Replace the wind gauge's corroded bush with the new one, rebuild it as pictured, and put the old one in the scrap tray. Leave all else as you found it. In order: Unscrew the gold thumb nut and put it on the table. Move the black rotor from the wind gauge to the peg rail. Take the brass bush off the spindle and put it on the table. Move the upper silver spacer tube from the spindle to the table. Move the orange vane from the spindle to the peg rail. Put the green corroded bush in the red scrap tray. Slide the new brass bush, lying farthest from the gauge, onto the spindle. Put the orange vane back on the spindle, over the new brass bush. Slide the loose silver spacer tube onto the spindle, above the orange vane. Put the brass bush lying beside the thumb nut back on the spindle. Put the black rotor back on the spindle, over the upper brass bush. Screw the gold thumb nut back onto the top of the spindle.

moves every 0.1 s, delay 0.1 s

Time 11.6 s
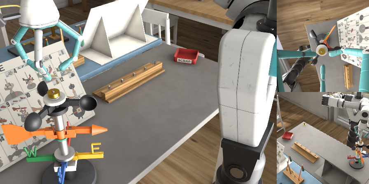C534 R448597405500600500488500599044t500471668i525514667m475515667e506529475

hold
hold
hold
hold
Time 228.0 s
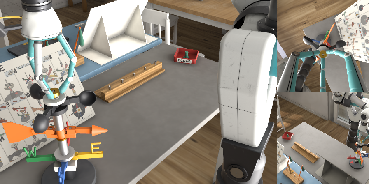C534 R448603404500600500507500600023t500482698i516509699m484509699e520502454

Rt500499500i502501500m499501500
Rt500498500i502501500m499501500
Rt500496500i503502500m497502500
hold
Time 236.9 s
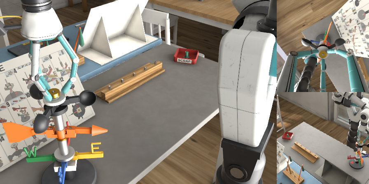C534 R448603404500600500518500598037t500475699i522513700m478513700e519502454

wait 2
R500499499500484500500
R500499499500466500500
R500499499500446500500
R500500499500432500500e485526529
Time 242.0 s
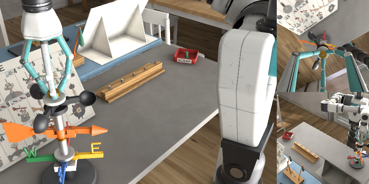C534 R448603404500600500594500466023t500482699i516508699m485510699e502540477

R500499498500585500500e508476495
R500499498500585500500
R500499499500585500500e510473493
R500499499500585500500
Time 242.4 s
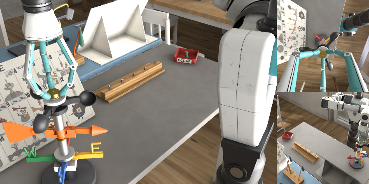C534 R448603404500600500543500410023t500482699i516508699m485510699e505533476

R500498499500586500500e511471489
R500499499500586500500
R500499499500586500500i481496494m514487494e512470485
R500499499500585500500
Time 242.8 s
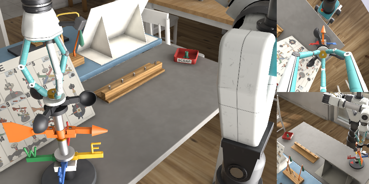C534 R448603404500600500447500415023t500482699i517508699m485511699e508524473

R500499499500585500500e514469481
R500499499500585500500i480497494m513485494
R500498499500585500500e515469476
R500499499500585500500
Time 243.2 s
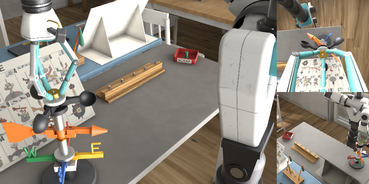C534 R448603404500600500401500488023t500482699i517508699m485511699e512515468

R500499499500585500500e516470470
R501499498500584501500i484493494m510484494e513476474
R501498498500579501500e508486483
R501499498500572500500e504494492
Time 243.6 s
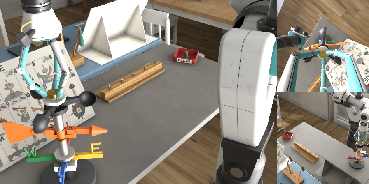C534 R448603404500600500428500570022t500482699i514511699m487511699e517506460

R500499498500561500500i484492494m510483494
R500499498500550500500m508481494
R500498498500540500500i482497494m505478495
R502498498500532500500t500515495i484501495m506477494
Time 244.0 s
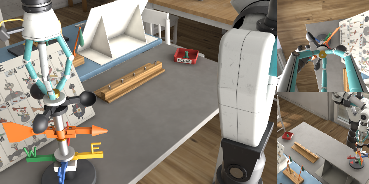C534 R448603404500600500483500598023t500481699i515507699m489514698e518504456

R503498497500521500500
Rt500514496i485504496m506476494
hold
Rt501514496i484505496
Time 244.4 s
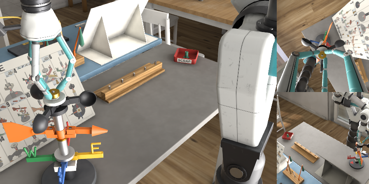C534 R447603404500600500516500599021t500482698i514505698m491516698e520502454

hold
hold
Rt500507498i492501498m505491498
Rt500499500i500499500m500499500
Ri501500500m499500500
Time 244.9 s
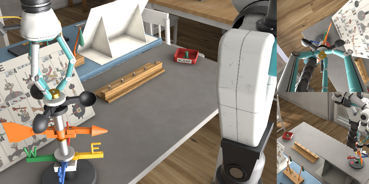C534 R447603404500600500517500598022t500482698i515505698m492518698e520501453

Rt500498500i500501500m497499500
Rt500498500i500502500m496499500
Rt500497500i500502499m496500500
Rt500495501i504506500m491499501
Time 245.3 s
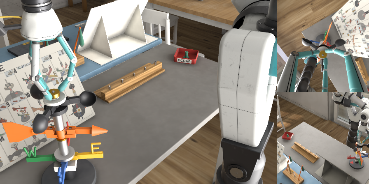C534 R448603404500600500518500598028t500479699i519505699m489518698e520501453

Ri505508501m491497501
Rt500497501i505508501m492496501
Ri502503500
Rt500499500m498498500
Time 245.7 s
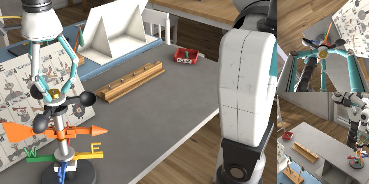C534 R448603404500600500518500598039t500475700i524514699m479515699e520501453

Ri499499500
hold
Rm499500500
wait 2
R501488499t500499500
R502476501t500497500i503501500m497501500
R505461509t500492500i507504500m493504500
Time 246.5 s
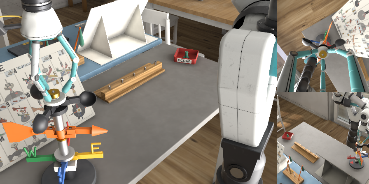C534 R448602404500600500517500598040t500473700i523513699m477513699e520501453

R511453519t500498500i502502500m498501500e521485515
R519453535t500495500i505503500m495503500e530482526
R526458547t500491500i508505500m492505500e536481535
R528469550
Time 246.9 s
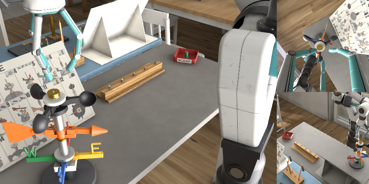C534 R451589410499600500517500598053t500467700i529517699m471516699e526497458

R526479546
R520490534
R514496523
R508499512
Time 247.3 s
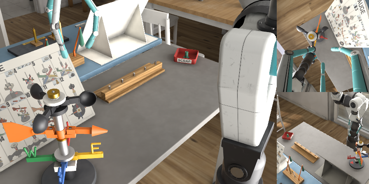C534 R458583424499600499517501598069t500459700i535521699m465521699e536493469

hold
hold
hold
R501499499
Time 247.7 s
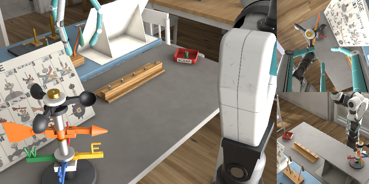C534 R460583427500600500517500598069t500459700i535521699m465521699e538493472

hold
hold
hold
hold
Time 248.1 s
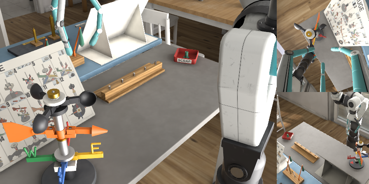C534 R460583427500600500517500598069t500459700i535521699m465521699e538493472

hold
hold
hold
hold
